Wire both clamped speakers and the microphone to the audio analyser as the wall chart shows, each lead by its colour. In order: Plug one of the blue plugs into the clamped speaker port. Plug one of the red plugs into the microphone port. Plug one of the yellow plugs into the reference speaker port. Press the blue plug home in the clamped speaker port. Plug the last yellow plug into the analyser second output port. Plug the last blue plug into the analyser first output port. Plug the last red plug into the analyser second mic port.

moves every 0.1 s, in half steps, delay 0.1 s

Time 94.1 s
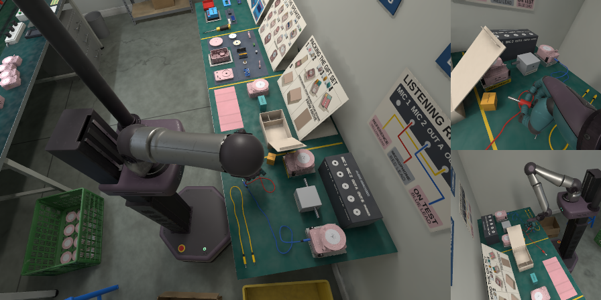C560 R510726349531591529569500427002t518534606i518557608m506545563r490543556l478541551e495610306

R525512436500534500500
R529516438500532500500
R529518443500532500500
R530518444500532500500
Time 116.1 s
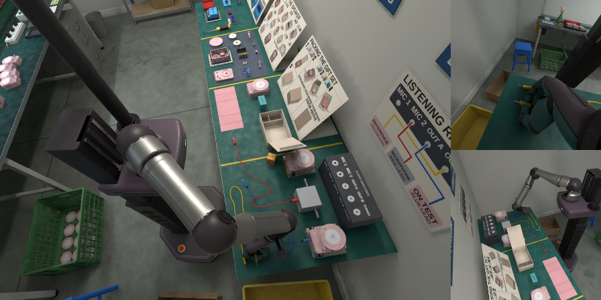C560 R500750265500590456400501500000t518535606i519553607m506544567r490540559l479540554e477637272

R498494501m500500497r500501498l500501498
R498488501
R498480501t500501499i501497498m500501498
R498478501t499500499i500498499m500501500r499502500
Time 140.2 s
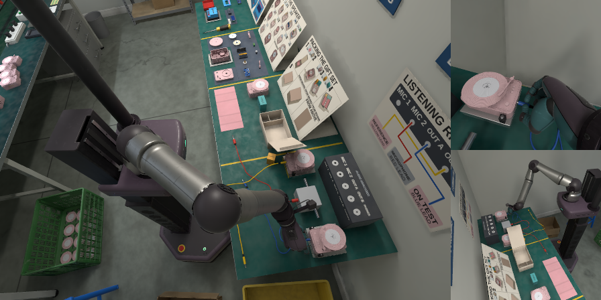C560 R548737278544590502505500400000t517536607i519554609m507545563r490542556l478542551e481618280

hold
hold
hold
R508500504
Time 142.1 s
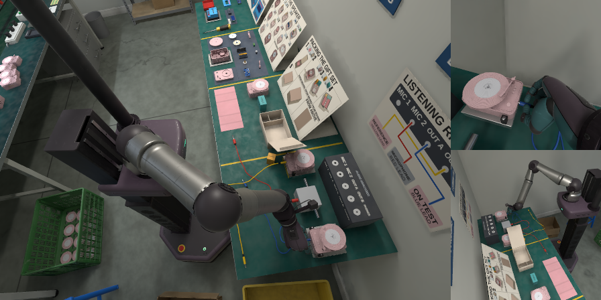C560 R549737278544590502505500400000t515536606i519554609m507545563r490542556l478542551e482618281

R510504508
Rt507521486r500501499
R509502511
R508500509
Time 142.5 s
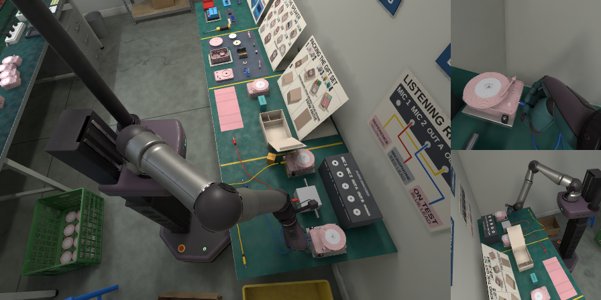C560 R550737278544590502505500400000t516537605i519554609m507545563r490543556l478542551e482618281

R508496504
R508494504
R507494503t506520488
R506494501
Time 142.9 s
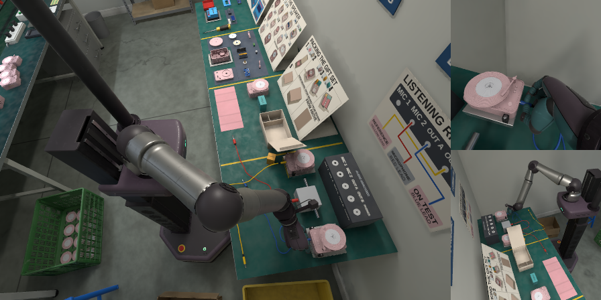C560 R550737278544590502505500400000t516537605i519554609m507545563r490543556l478542551e482618281

R507494500
R506496498
R508498497
hold
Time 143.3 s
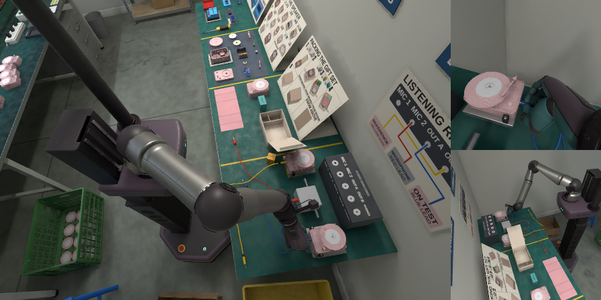C560 R550737278544590502505500400000t516537605i519554609m507545563r490543556l478542551e482618281

R507498500
R506498501
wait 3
R507496503
R508494502
hold
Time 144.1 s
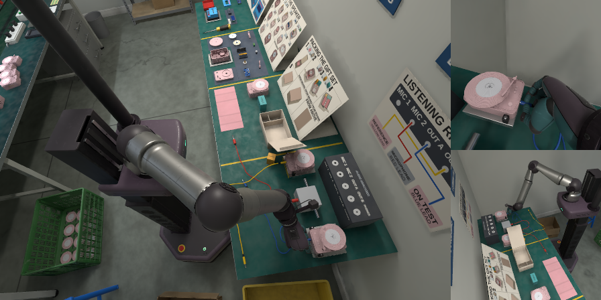C560 R550737278544590502505500400000t516537605i519554609m507545563r490543556l478542551e482618281

R510496501t507520489i505480483
R512496500
R512498500
hold
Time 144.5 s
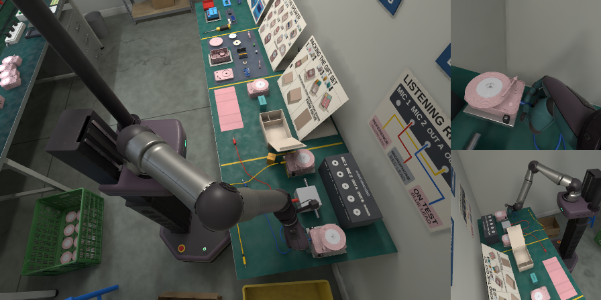C560 R550737278544590502505500400000t516537606i519554609m507545563r490543556l478542551e482618281

R510500501
hold
R508500502
R509500503
hold
R509498503
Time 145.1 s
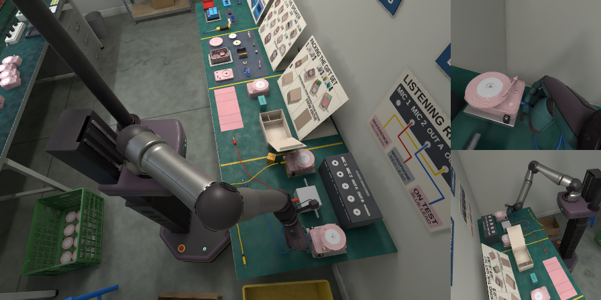C560 R551737278544590502505500400000t516537606i519554609m507545563r490543556l478542551e482619281

R511496505
R509496503
hold
hold
R510496501
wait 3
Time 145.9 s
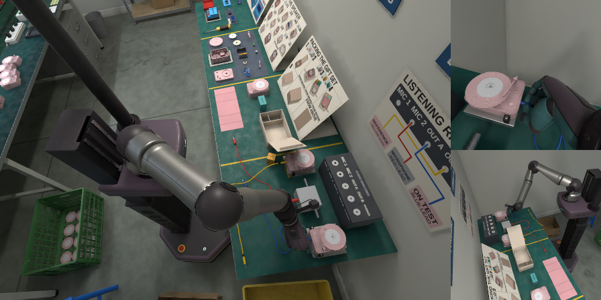C560 R550737278544590502505500400000t516537606i519554609m507545563r490543556l478542551e482618281

R507496500
R504496499
R502496499
R499496498
R496496498
R494496499e496502493
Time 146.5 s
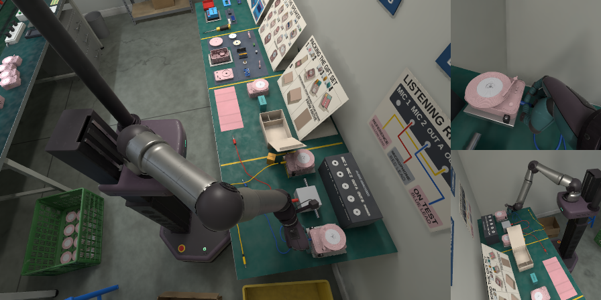C560 R550737278544590503505500400000t516537606i519554609m507545563r490543556l478542551e482618281

hold
R494498499
hold
hold
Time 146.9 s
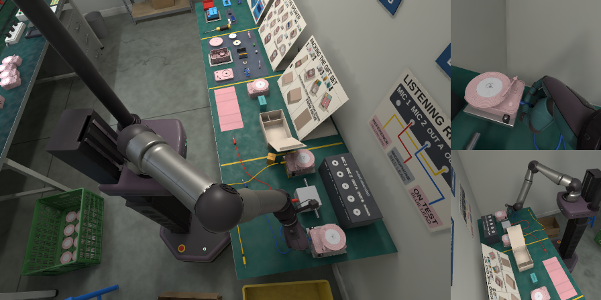C560 R550737278544590502506500400000t517536607i519554609m507545563r490543556l478542551e482618280

hold
R497498499t503511495i502489492
Rt499500500i500499500
R499498498t500498500i500502500
Rt500495501i499505500
Rt500491500i498512499m500499503r500499502l500499501
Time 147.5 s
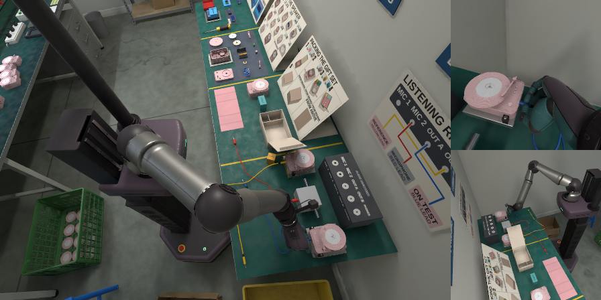C560 R550737278544590502505500400000t517535607i519554609m507545563r490543556l478542551e482618280

Rt500491500i498509499m500499506r500498506l501497503
Rt500498499m499500507r500499504l500499504
Rt500502499m499500506r500497504l500499503
Rm500500505r500498504l501499505
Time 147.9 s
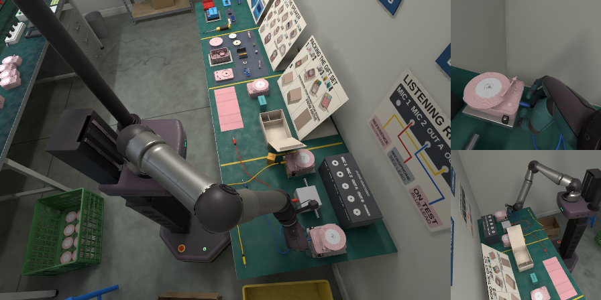C560 R550737278544590502505500400012t517527607i518565608m507544568r490541560l478540553e482618280

R498496501i500499500
R498488501t500501500m500500502l501500504
R497476502r500501501
R491462501500504500500m500500501r500501501l500500501
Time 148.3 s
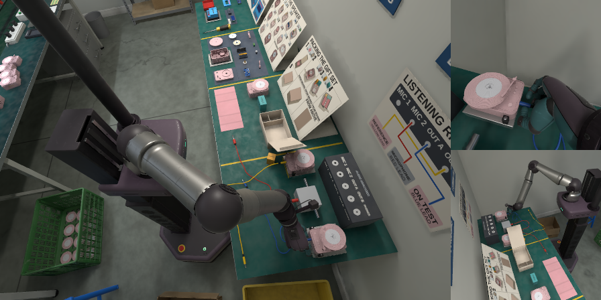C560 R550736278544590502505500400010t517529606i518564608m506543573r490539564l479539559e482618280

R481452500500510500500r500501501
R466442496500518500500r500500501
R450440497500526500500r500500501
R438444493500532500500
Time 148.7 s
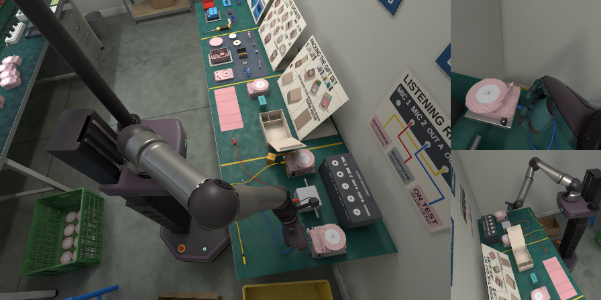C560 R548729278544590500500500400009t517530606i518564608m506543574r490540565l479539560e480611281

R432454492500534500500
R435472492500534500500e483478497
R441486493498534501500
R446498495498536501500
